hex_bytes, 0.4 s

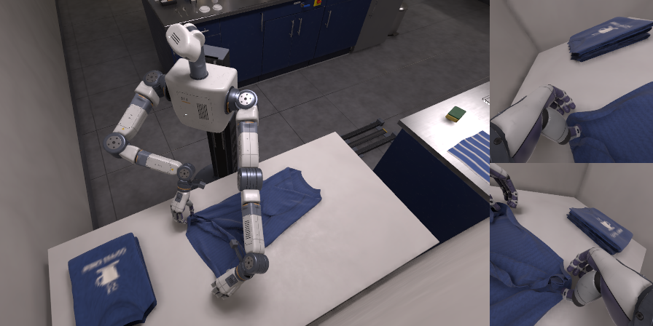R -266 1143 518, 20 96 -20, -54 -7 -84, 34, tips 15 23 125, 21 72 126, 4 71 125, -13 72 121, -28 74 109. L -96 1142 240, -22 96 18, 77 6 63, 34, tips 15 -23 124, 21 -71 125, 4 -71 125, -13 -72 122, -27 -74 109. Base. Camera 1183, 0 81 59, 100 0 0

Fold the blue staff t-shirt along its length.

87C8256138197AB8038F97FF7D57FF8008208007FF82C8007FF82D8018008208008958156107FE7AC82F8FE7FF82B8008007D38008007D38008007E38008007E0800800800800
